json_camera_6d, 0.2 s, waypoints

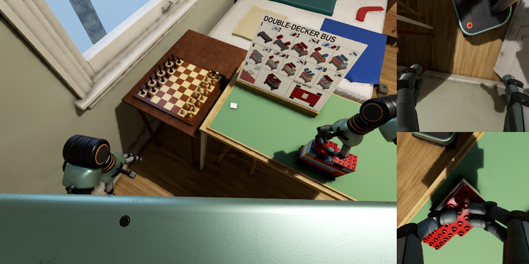R 465 52 662, -2 46 89, -28 -85 44, 15, tips 0 -17 129, 12 15 130, -12 15 131. L -253 153 619, 0 46 89, -38 82 -43, 126, tips 0 75 145, 12 -74 147, -12 -74 147. Base. Camera 772, 0 -46 -89
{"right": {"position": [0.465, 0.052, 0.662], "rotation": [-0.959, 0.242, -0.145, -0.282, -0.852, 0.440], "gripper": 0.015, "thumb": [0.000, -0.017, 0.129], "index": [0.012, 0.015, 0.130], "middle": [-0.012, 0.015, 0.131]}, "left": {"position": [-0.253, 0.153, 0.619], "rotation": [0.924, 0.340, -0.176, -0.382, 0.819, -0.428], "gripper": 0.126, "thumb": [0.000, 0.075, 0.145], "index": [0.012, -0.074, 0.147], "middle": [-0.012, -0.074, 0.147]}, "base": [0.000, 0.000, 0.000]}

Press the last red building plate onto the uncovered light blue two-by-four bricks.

{"right": {"position": [0.465, 0.056, 0.666], "rotation": [-0.962, 0.252, -0.108, -0.274, -0.857, 0.436], "gripper": 0.000, "thumb": [0.000, -0.012, 0.127], "index": [0.012, 0.011, 0.128], "middle": [-0.012, 0.012, 0.130]}, "left": {"position": [-0.253, 0.153, 0.619], "rotation": [0.924, 0.339, -0.177, -0.382, 0.819, -0.428], "gripper": 0.126, "thumb": [0.000, 0.075, 0.145], "index": [0.012, -0.074, 0.147], "middle": [-0.012, -0.074, 0.147]}, "base": [0.000, 0.000, 0.000]}
